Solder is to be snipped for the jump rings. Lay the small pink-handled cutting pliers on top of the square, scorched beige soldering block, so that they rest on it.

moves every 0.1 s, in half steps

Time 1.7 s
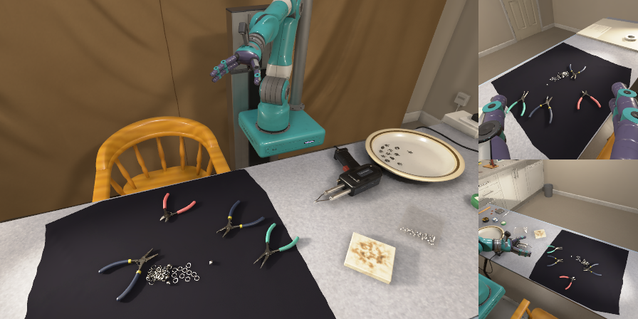C538 R494571428461535415410504543106t500437622i510562623m490562623e543548536

hold
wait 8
R498502498t500501500i500499500m500499500
R494508492506500500500t500509500i500491500m500491500
R488516484512498500500t500512500i500488500m500488500
R480526474518498500500t500511499i500489499m500489499
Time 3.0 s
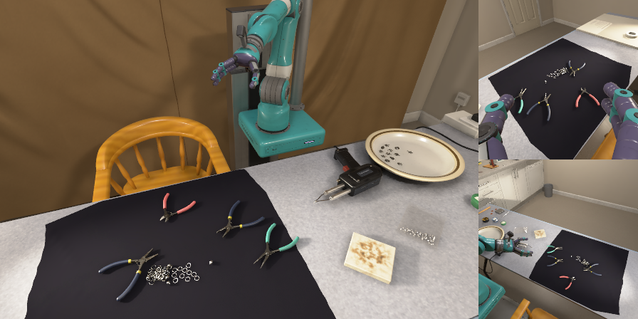C538 R492574426462540417409501542091t500446623i510552624m490552624e542547534

R472536466524496502500t500508499i500490499m500490499
R461548459530494502500t500506500i500489496m500489496
R451556455534494502500t500506500i500488492m500488492
R445562455534492500500t500506498i500486487m500486487
R443564455534490500500t500507495i500489489m500489489
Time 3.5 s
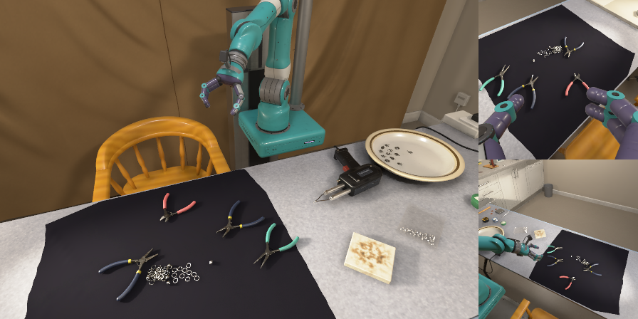C538 R481588415466561429407490535061t500457621i510532613m490532613e534542514

R439566457534488500500t500508492i500490494m500490494
R435570459534486500500t500510489i500490498m500490498
R433574463530484498500t500511490i500488499m500488499
R433574465528484498500t500509494i500495500m500495500
R434576469528482498500t500506498i500495500m500495500
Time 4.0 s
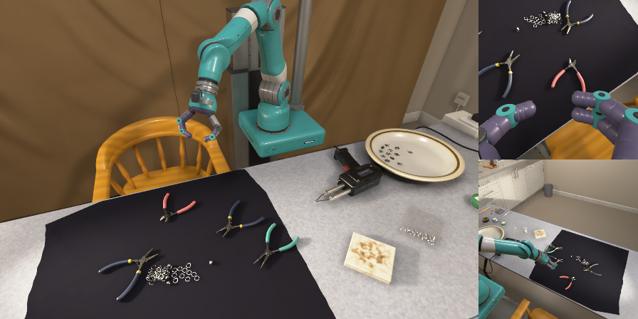C538 R464607406476580445403484518033t500472608i510519609m490519609e517545490

R434576471526482498500t500505500i500497500m500497500
R436578473524482498500t500509500
R436580477522482498500t500506499i500499499m500499499
R436582479520480498500t500510496i500494497m500494497
R438580483520480498500t500502500i500499500m500499500
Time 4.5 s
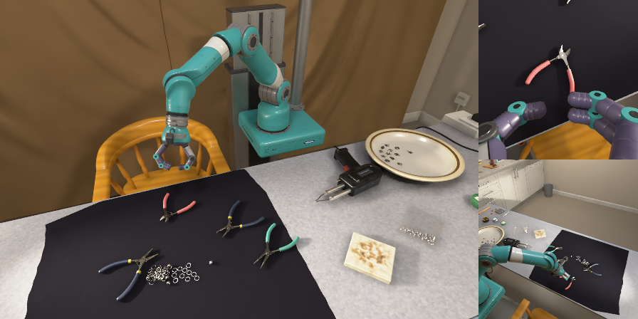C538 R448628400488591460401485497017t500483606i510514608m490514608e499559472

R446574487516484500500t500505498i500495498m500495498
R456564489512486500500t500500502i500502502m500502502
R470546492510490500500i500502501m500502501
R478532496506492500500
R490516498
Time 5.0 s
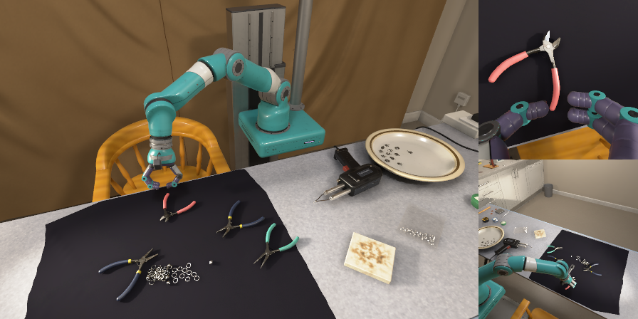C538 R439641398492595469402487486017t500483608i510515609m490515609e488574463

R496506500
hold
R500498500
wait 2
R500510496
R500524492
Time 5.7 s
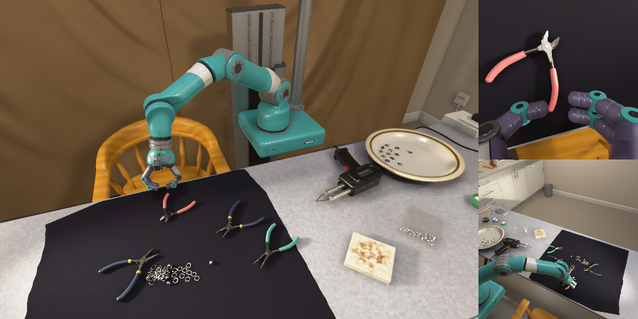C538 R438642398492594468402487486018t500483608i510516609m490516609e487575463

R500538486
R500544484
R500544486
R500538488
R498530490
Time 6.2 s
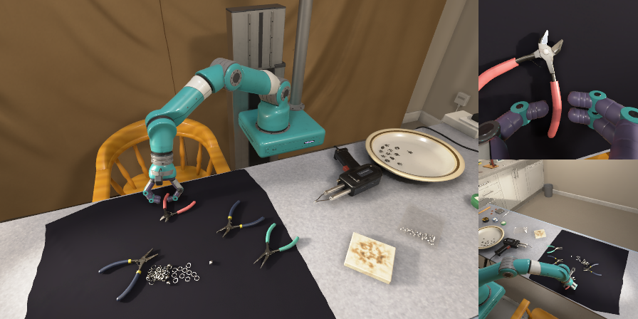C538 R438652394492595468402487486018t500483608i510516609m490516609e486581459

R498520492
R500514496
R500510498t500499501
R498510498502500500500
Rt500503502i500495500m500496501
